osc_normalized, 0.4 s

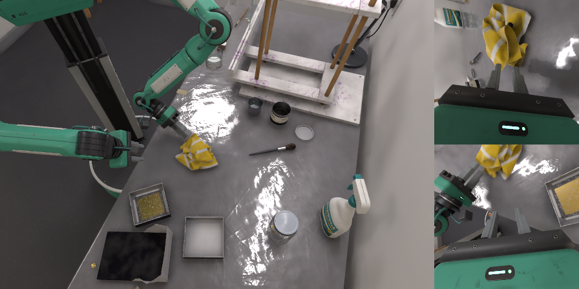R 504 70 136, -18 47 -86, 87 -34 -36, 34. L 439 255 41, 68 47 -57, -48 -31 -82, 23. Camera 1034 119 948, -47 21 -86, 43 90 -1

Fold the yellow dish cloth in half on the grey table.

[0.000, 0.000, 0.000, 0.000, 0.000, 0.000, 0.39, 0.089, 0.050, -0.002, -0.004, -0.011, 0.000, 0.58]
